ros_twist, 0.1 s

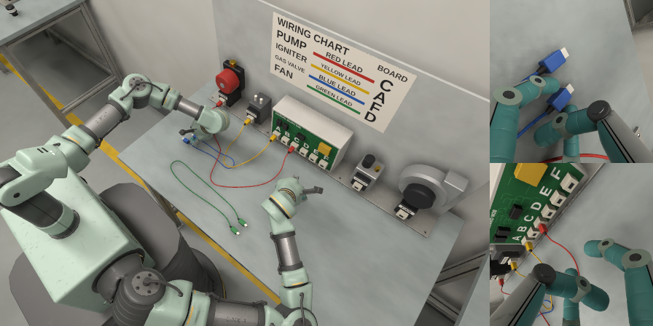R 585 -224 1008, 70 25 -67, -63 -22 -75, 36, tips 0 29 102, 22 12 146, -22 12 147. L 528 261 887, -9 62 -78, -10 77 63, 35, tips 0 -29 103, 21 -12 147, -21 -12 147. Base. Camera 155 -455 1896, 35 39 -85, 71 -71 -3

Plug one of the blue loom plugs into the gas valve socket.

right_twist: {linear: {x: 0.000, y: 0.000, z: 0.000}, angular: {x: 0.00, y: 0.00, z: 0.00}}
right_gripper: {position: 0.037}
right_thumb: {thumb_x: 0.000, thumb_y: 0.000, thumb_z: 0.000}
right_index: {index_x: 0.000, index_y: 0.000, index_z: 0.000}
right_middle: {middle_x: 0.000, middle_y: 0.000, middle_z: 0.000}
left_twist: {linear: {x: 0.000, y: 0.000, z: 0.000}, angular: {x: 0.00, y: 0.00, z: 0.00}}
left_gripper: {position: 0.036}
left_thumb: {thumb_x: 0.000, thumb_y: 0.000, thumb_z: 0.000}
left_index: {index_x: 0.000, index_y: 0.000, index_z: 0.000}
left_middle: {middle_x: 0.000, middle_y: 0.000, middle_z: 0.000}
cmd_vel: {linear: {x: 0.000, y: 0.000}, angular: {z: 0.00}}
